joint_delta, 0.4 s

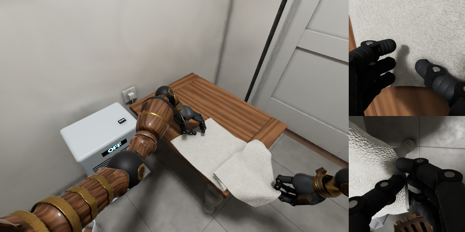R joints -32 79 123 68 -47 166, 396 -366 466, 27 28 -92, -64 -66 -39, 1, tips 0 -11 144, 23 -3 144, 0 7 148, -23 -2 145. L joints 47 -15 44 29 -91 -63, 653 -76 479, -11 -63 -77, -29 76 -58, 22, tips 0 19 144, 23 -21 146, 0 -21 146, -23 -21 146. Torso joints 379. Head 3 46. Camera 131 4 1104, 70 3 -72, 5 -100 0

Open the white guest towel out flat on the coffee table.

R490433464461445449499t500510496i500501500m500488495r500497498 L500500497500502500507t500507502i500500500m500499500r500500500
